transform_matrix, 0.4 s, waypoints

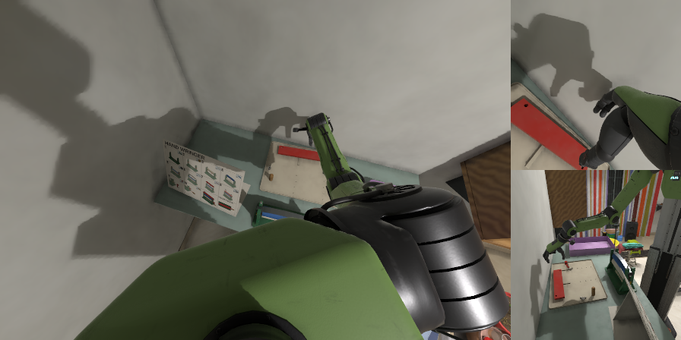R 539 -449 199, -14 -19 -97, 88 -47 -3, 74, tips 15 2 124, 23 91 126, 6 91 125, -10 40 66. Base. Camera 110 -19 905, 42 -13 -90, -29 -96 0
matrix: 0.449 0.883 -0.138 0.539 0.863 -0.468 -0.189 -0.449 -0.231 -0.035 -0.972 0.199; gripper: 0.074; thumb: 0.015 0.002 0.124; index: 0.023 0.091 0.126; middle: 0.006 0.091 0.125; ring: -0.010 0.040 0.066
base: 0.000 0.000 0.000

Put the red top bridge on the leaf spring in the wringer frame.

matrix: 0.480 0.866 -0.140 0.542 0.851 -0.498 -0.167 -0.452 -0.214 -0.039 -0.976 0.199; index: 0.024 0.091 0.125; middle: 0.006 0.090 0.124
base: 0.000 0.000 0.001
